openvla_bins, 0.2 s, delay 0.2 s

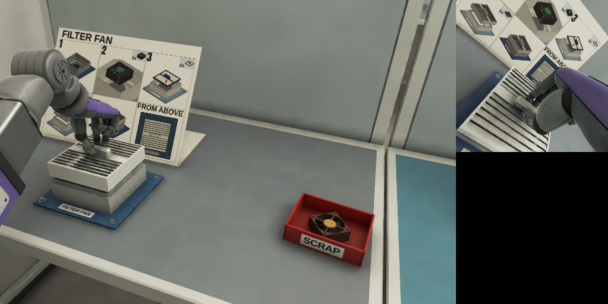R -275 -10 794, -2 86 51, 32 -48 82, 9, tips 14 36 121, 23 61 122, 6 60 123, -8 29 64, -17 31 56. Base. Camera 514, 5 -86 -50

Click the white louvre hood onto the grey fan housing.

128 130 129 128 128 128 0 128 128 128 128 128 128 128 128 128 128 128 128 128 128 128 128 128 128
